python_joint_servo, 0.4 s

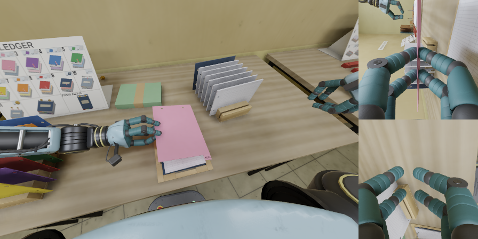R joints 63 130 -50 121 -68 79 7, 304 -505 171, 31 -5 -95, -94 15 -31, 12, tips 19 -27 131, 19 1 127, -19 2 127, -19 -27 131. L joints -45 129 19 136 56 39 24, 331 22 125, 4 -99 -11, -5 10 -99, 0, tips 19 5 130, 19 -6 130, -19 -6 130, -19 5 130. Torso joints 605. Base. Camera 124 -14 446, 59 -10 -80, -18 -98 0
right.servo_j([1.105, 2.276, -0.867, 2.115, -1.184, 1.373, 0.130])
right.gripper.move(0.012)
right.move_thumb(0.019, -0.027, 0.131)
right.move_index(0.019, 0.001, 0.127)
right.move_middle(-0.019, 0.002, 0.127)
right.move_ring(-0.019, -0.027, 0.131)
left.servo_j([-0.786, 2.248, 0.327, 2.382, 0.986, 0.677, 0.421])
left.gripper.move(0.000)
left.move_thumb(0.019, 0.005, 0.130)
left.move_index(0.019, -0.006, 0.130)
left.move_middle(-0.019, -0.006, 0.130)
left.move_ring(-0.019, 0.005, 0.130)
torso.move(0.605)
base.move(0.000, 0.000, 0.000)

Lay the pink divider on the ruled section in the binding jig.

right.move_middle(-0.019, 0.001, 0.126)
right.move_ring(-0.019, -0.026, 0.131)
left.servo_j([-0.901, 2.237, 0.361, 2.354, 0.992, 0.700, 0.344])
left.move_thumb(0.019, -0.014, 0.119)
left.move_index(0.019, 0.027, 0.104)
left.move_middle(-0.019, 0.027, 0.105)
left.move_ring(-0.019, -0.026, 0.108)
